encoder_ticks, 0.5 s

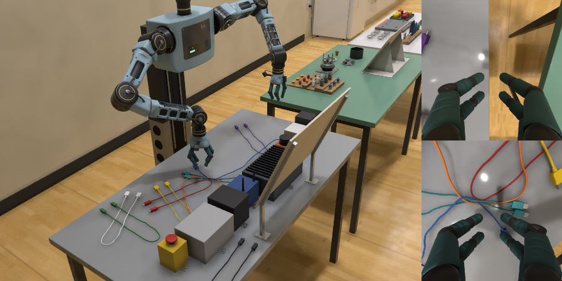R joints 17 63 -62 118 44 -70 -155, 307 -256 73, 1 -1 -100, -86 -51 0, 28, tips 18 -22 131, 19 22 131, -19 22 131, -19 -22 131. L joints -31 99 -17 115 74 -44 -56, 297 419 121, 0 0 -100, 0 100 0, 24, tips 19 20 131, 19 -20 131, -19 -21 131, -19 21 131. Torso joints 864. Base. Camera 1326 -1433 1051, -55 68 -49, 79 61 -6
2245,2770,1344,3387,2551,1253,279,28,18,-22,131,19,22,131,-19,22,131,-19,-22,131,1699,3173,1854,3360,2886,1550,1407,24,19,20,131,19,-20,131,-19,-21,131,-19,21,131,864,0,0,2048

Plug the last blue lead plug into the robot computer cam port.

2417,2805,1075,3452,2514,1312,85,28,18,-22,131,19,22,131,-19,22,131,-19,-22,131,1699,3172,1854,3359,2886,1550,1408,24,19,21,131,19,-20,131,-19,-21,131,-19,21,131,864,0,0,2048
